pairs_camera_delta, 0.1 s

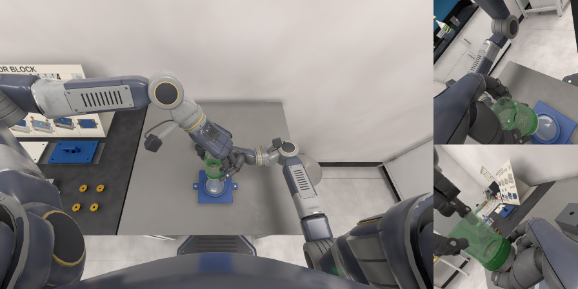R -2 84 585, -73 65 -20, -67 -64 37, 30, tips 15 17 124, 15 79 125, 6 45 63, -10 43 56, -22 42 51. L -7 49 512, 0 50 87, -90 -39 22, 47, tips 15 -13 124, 25 -75 125, 6 -76 125, -10 -42 57, -22 -42 51. Base. Head 0 60. Camera 703, 0 -50 -87

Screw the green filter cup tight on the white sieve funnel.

R: position x=+0 y=+0 z=+1 rotation rx=+0.1 ry=-0.1 rz=+0.0 grip=-15 thumb thumb_x=-1 thumb_y=+32 thumb_z=-9 index index_x=+3 index_y=-32 index_z=-8 middle middle_x=+0 middle_y=+0 middle_z=+0 ring ring_x=+0 ring_y=-1 ring_z=+0 little little_x=+0 little_y=+0 little_z=+0 | L: position x=+0 y=+0 z=+0 rotation rx=+0.0 ry=+12.0 rz=+20.9 grip=-15 thumb thumb_x=+2 thumb_y=-33 thumb_z=-8 index index_x=-2 index_y=+17 index_z=-4 middle middle_x=-1 middle_y=+18 middle_z=-5 ring ring_x=+0 ring_y=-1 ring_z=-1 little little_x=+0 little_y=+0 little_z=+0 | base forward=+0 left=+0 turn_left=+0.0
